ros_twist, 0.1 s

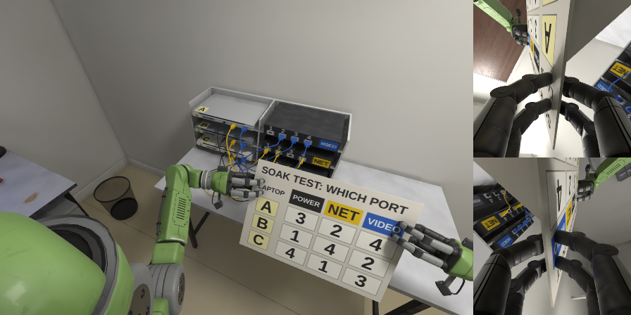R 530 -229 1042, 27 96 -3, -82 25 51, 0, tips 18 -4 145, 18 9 145, -18 9 145, -18 -4 145. L 519 147 1042, 31 -95 -3, 81 28 -51, 0, tips 18 6 146, 18 -6 146, -18 -6 146, -18 6 146. Base. Head 25 41. Camera 110 35 1528, 68 32 -66, 42 -91 0

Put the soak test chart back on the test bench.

right_twist: {linear: {x: -0.005, y: 0.004, z: -0.096}, angular: {x: 0.00, y: 0.00, z: 0.00}}
right_gripper: {position: 0.000}
right_thumb: {thumb_x: 0.000, thumb_y: 0.000, thumb_z: 0.000}
right_index: {index_x: 0.000, index_y: 0.000, index_z: 0.000}
right_middle: {middle_x: 0.000, middle_y: 0.000, middle_z: 0.000}
right_ring: {ring_x: 0.000, ring_y: 0.000, ring_z: 0.000}
left_twist: {linear: {x: -0.003, y: -0.004, z: -0.096}, angular: {x: 0.00, y: 0.00, z: 0.00}}
left_gripper: {position: 0.000}
left_thumb: {thumb_x: 0.000, thumb_y: 0.000, thumb_z: 0.000}
left_index: {index_x: 0.000, index_y: 0.000, index_z: 0.000}
left_middle: {middle_x: 0.000, middle_y: 0.000, middle_z: 0.000}
left_ring: {ring_x: 0.000, ring_y: 0.000, ring_z: 0.000}
cmd_vel: {linear: {x: 0.000, y: 0.000}, angular: {z: 0.00}}
head: {pan: 0.00, tilt: 0.00}
